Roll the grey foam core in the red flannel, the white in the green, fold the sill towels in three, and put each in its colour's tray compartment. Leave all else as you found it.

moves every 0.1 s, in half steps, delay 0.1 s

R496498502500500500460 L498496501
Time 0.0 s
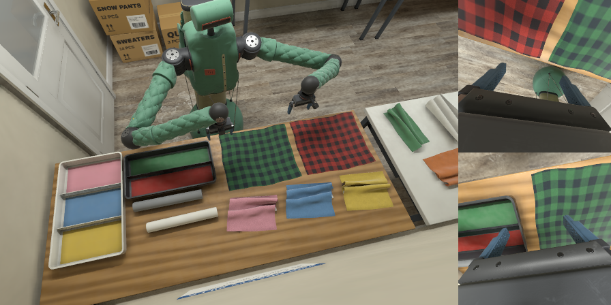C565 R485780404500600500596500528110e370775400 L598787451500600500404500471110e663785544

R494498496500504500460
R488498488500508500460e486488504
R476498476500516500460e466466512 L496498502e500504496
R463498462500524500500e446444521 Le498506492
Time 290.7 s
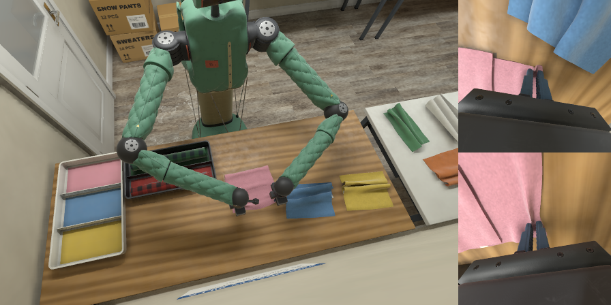C565 R508820317500600501524500403008e396719358 L559819328500600500524500403009e635756430

hold
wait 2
R497498504500502500500 L499498503
R497494504 L500494504
R495488504498504501500 L500488504500502500500
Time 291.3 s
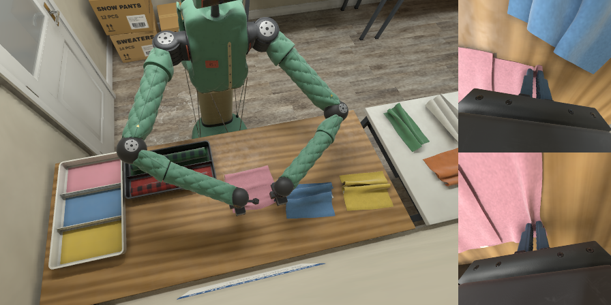C565 R508820317500600500524500403008e396719358 L559819328500600500524500403008e635756430

R496482506 L499480507498504501500
R497474508497504499500 L498472510497504499500
R498472510495502498500 L497472512495502498500
R496476511495502498500 L496474511
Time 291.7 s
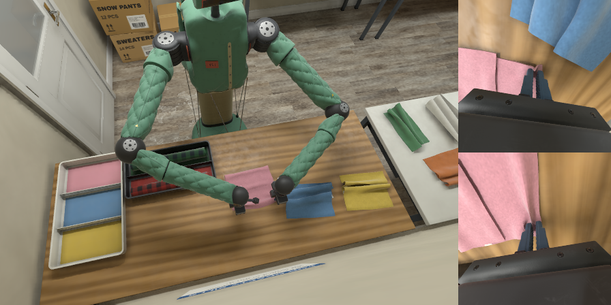C565 R508816318501600499521499402008e394717358 L559815330500600499522499402008e637755431

R496480511496500500500 L496478511495500498500
R495484509496500500500 L497482508
R496488506496500500500 L499488507497500499500
R497492504 L497492504
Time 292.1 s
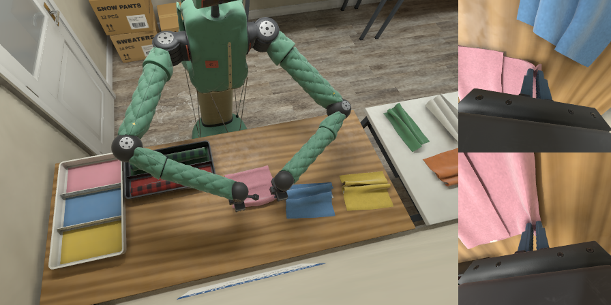C565 R508813320501600496521496402008e393715358 L559812331501600496522496403008e638754432

hold
hold
hold
R496494506497500499500 L498494505497500499500
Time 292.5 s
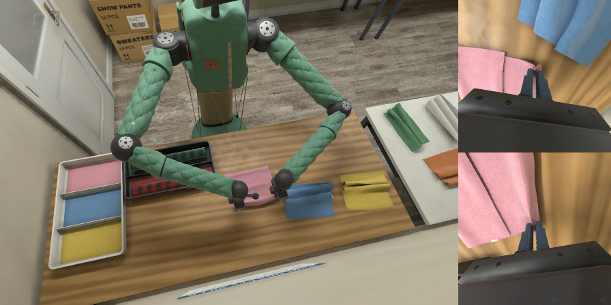C565 R508812320501600495521495402008e393714358 L559811331501600496522496403008e639754432

R496490511 L496490511496500500500
R494484516495500498500 L496484515493500499500
R494478520492500497500 L496478520492500497500
R492476526488500499500 L493476523489500496500
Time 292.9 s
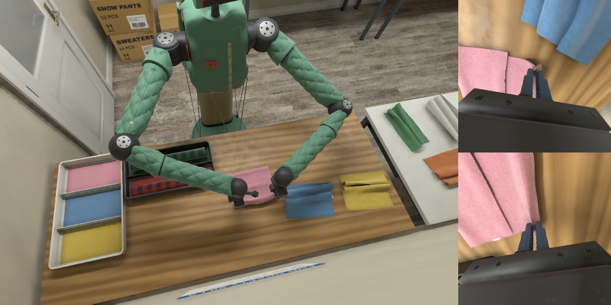C565 R507811322502600492521492403008e391713359 L558810333501600492522492403008e640754434

R493476528488500499500 L493476528488500497500
R494478529488500497500 L494478529488500497500e512494512
R492480530488500497500 L495478531488500497500
R491482533488500497500 L493480532488500497500
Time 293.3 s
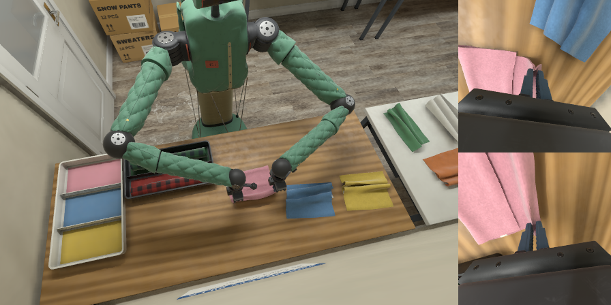C565 R506806327504599483521483404008e387710360 L557805339504599484522483404008e644752438

R490484536488500497500e490492502 L491484533488500497500
R490488536486500498500 L491488533488500497500
R491492533485500496500 L492490535485500496500
R492502535485500496500 L490500536485500496500
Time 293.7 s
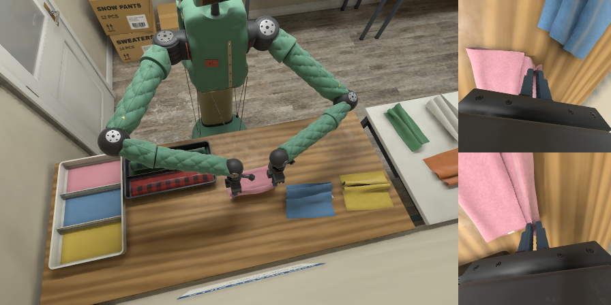C565 R505804334506596474520473406008e383707361 L556803345505597475521474406008e647750443

R491502533483500497500 L490500531485500496500
R491504533484500499500 L490504531485500496500
R491506533483500497500 L493506532483500497500
R491508533485500496500 L493510532483500497500
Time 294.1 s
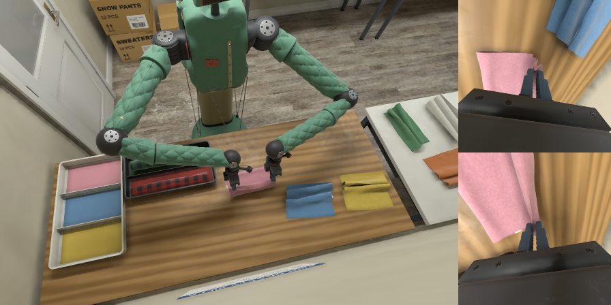C565 R503805341508592462520461410008e381709362 L554804352508592463520462410008e650753449

R490512531483500497500e499516498 L494512529482500495500
R491516528483500497500e504518498 L491518528482500495500e499522507
R492520526483500497500 L492520526483500497500e501534522
R493520523483500497500 L493518523483500497500e495550531
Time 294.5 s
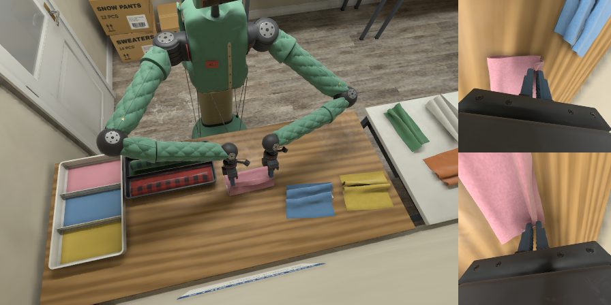C565 R502808346510587453519451415007e380711362 L553807357510588453519452415008e652756453

R493522523483500497500 L494522525485500496500e489562538
R493524519485500496500 L494524520485500496500e488558532
R495522513488500497500 L494520516485500496500e490546527
R496518511490500498500 L496516511489500496500e490540520
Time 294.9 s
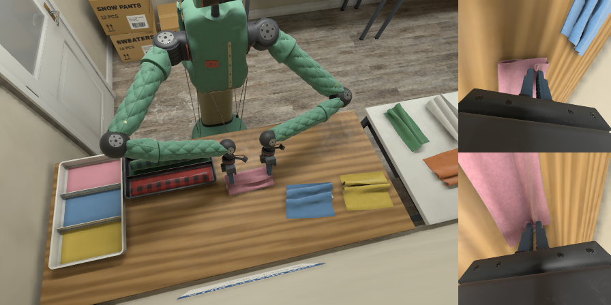C565 R501813350512581443517442421007e380716362 L552812362512582444518442420008e651766461

R499508507493500499500 L496508506493500499500e489530514
R497504504 Le492520506
hold
hold
